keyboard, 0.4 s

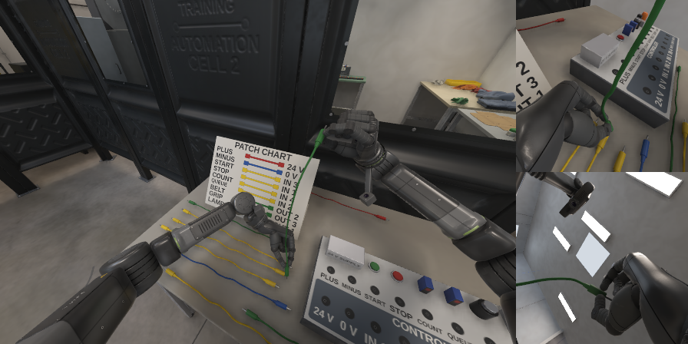R 119 139 309, -97 -22 13, 8 -75 -66, 2, tips 18 34 107, 19 56 108, 7 45 62, -10 43 56, -22 42 51. L 85 536 248, 17 66 -74, -93 -13 -33, 0, tips 15 -38 124, 16 -56 125, 7 -44 67, -10 -40 60, -21 -40 54. Base. Head 0 34. Camera 1382, 0 61 79, 100 0 0

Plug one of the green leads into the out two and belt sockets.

R> d37 r14 w26 k1 e2 x1 thumb -1 1 0 index 0 1 1 L> d5 r34 w10 i5 q2 j1
